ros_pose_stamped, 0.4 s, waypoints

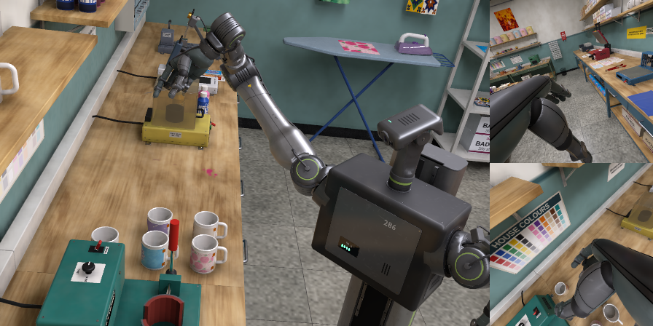R 406 -588 524, 71 13 -70, -20 -91 -37, 55, tips 18 4 148, 18 103 149, 7 52 89, -12 48 79, -25 46 71. L 432 407 380, 43 -5 -90, -61 -75 -25, 114, tips 18 13 147, 25 -124 148, 5 -124 149, -15 -125 145, -33 -123 122. Camera 1293 464 1102, -67 -55 -49, -68 72 12
right_pose: {position: {x: 0.4057, y: -0.5880, z: 0.5245}, orientation: {x: -0.906, y: 0.164, z: -0.365, w: 0.138}}
right_gripper: {position: 0.0554}
right_thumb: {thumb_x: 0.0181, thumb_y: 0.0041, thumb_z: 0.1482}
right_index: {index_x: 0.0181, index_y: 0.1031, index_z: 0.1494}
right_middle: {middle_x: 0.0072, middle_y: 0.0516, middle_z: 0.0885}
right_ring: {ring_x: -0.0120, ring_y: 0.0479, ring_z: 0.0789}
right_little: {little_x: -0.0252, little_y: 0.0463, little_z: 0.0711}
left_pose: {position: {x: 0.4322, y: 0.4070, z: 0.3804}, orientation: {x: -0.912, y: 0.346, z: -0.214, w: 0.056}}
left_gripper: {position: 0.1142}
left_thumb: {thumb_x: 0.0179, thumb_y: 0.0126, thumb_z: 0.1470}
left_index: {index_x: 0.0251, index_y: -0.1241, index_z: 0.1484}
left_middle: {middle_x: 0.0048, middle_y: -0.1245, middle_z: 0.1491}
left_ring: {ring_x: -0.0149, ring_y: -0.1253, ring_z: 0.1447}
left_little: {little_x: -0.0334, little_y: -0.1229, little_z: 0.1224}

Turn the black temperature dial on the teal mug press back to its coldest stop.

right_pose: {position: {x: 0.4606, y: -0.5969, z: 0.4332}, orientation: {x: -0.819, y: 0.386, z: -0.367, w: 0.213}}
right_gripper: {position: 0.0407}
right_thumb: {thumb_x: 0.0181, thumb_y: 0.0139, thumb_z: 0.1481}
right_index: {index_x: 0.0181, index_y: 0.0948, index_z: 0.1492}
right_middle: {middle_x: 0.0071, middle_y: 0.0522, middle_z: 0.0889}
right_ring: {ring_x: -0.0120, ring_y: 0.0481, ring_z: 0.0795}
right_little: {little_x: -0.0250, little_y: 0.0469, little_z: 0.0705}
left_pose: {position: {x: 0.4329, y: 0.4059, z: 0.3805}, orientation: {x: -0.912, y: 0.346, z: -0.215, w: 0.056}}
